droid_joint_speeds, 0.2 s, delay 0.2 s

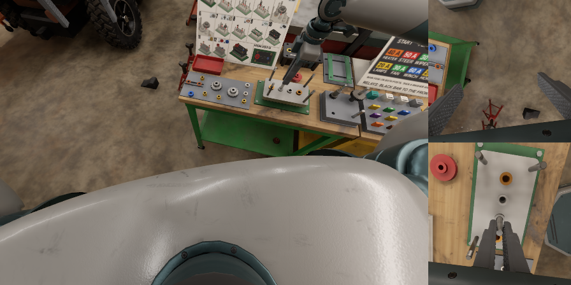R joints 88 68 -90 119 88 -88 -15, 504 -383 98, 1 1 -100, -91 41 -1, 11. L joints 106 39 -88 85 -78 103 -133, 657 267 294, 0 0 -100, 0 100 0, 128. Torso joints 682. Head -10 69. Camera 110 -11 554, 35 -6 -93, -17 -98 0

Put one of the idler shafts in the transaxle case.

[-0.04, 0.01, -0.02, -0.01, -0.04, 0.04, -0.01, 1.00, 0.00, 0.00, 0.00, 0.00, 0.00, 0.00, 0.00, 0.00, 0.000, 0.00, 0.00]
